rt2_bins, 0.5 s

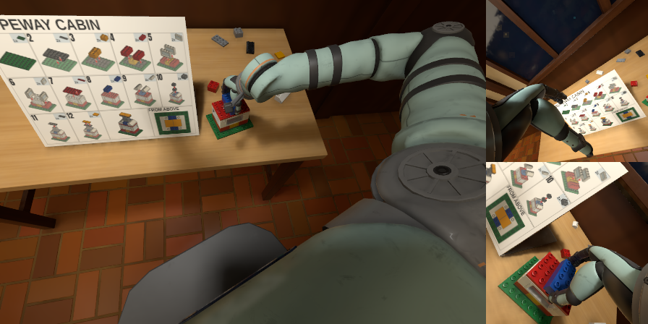R 499 -251 794, 1 -1 -100, 100 -3 1, 57, tips 13 7 105, 17 76 107, 3 77 105. L 466 4 1179, 0 0 -100, -100 0 0, 81, tips 13 10 103, 18 -89 104, 3 -90 105. Base. Head -30 55. Camera 156 -36 1273, 32 -29 -90, -49 -87 10

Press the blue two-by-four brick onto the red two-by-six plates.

0 128 128 125 128 128 128 122 129 129 127 127 126 127 127 129 128 128 128 128 128 128 128 0 128 128 128 128 128 128 128 128 128 128 128 128 128 128
